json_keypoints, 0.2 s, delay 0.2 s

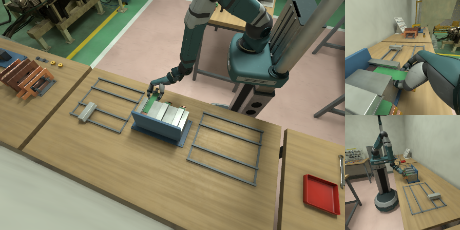R 520 303 99, 19 70 -69, 97 -23 3, 18, tips 15 24 124, 15 69 125, 6 45 64. Base. Camera 316 806 842, 10 -49 -87, -98 -18 -1
{"arm": {"points": [497.3, 219.7, 182.4, 501.2, 307.5, 98.6, 538.6, 298.7, 99.8], "thumb": [15.0, 23.6, 124.2], "index": [15.1, 69.3, 125.0], "middle": [6.5, 44.7, 64.4]}, "base": [0.0, 0.0, 0.000]}

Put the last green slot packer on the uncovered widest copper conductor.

{"arm": {"points": [497.4, 219.5, 182.1, 494.8, 308.9, 98.0, 545.3, 296.9, 99.7], "thumb": [14.8, 14.2, 124.4], "index": [15.0, 79.5, 125.2], "middle": [6.5, 43.7, 69.4]}}
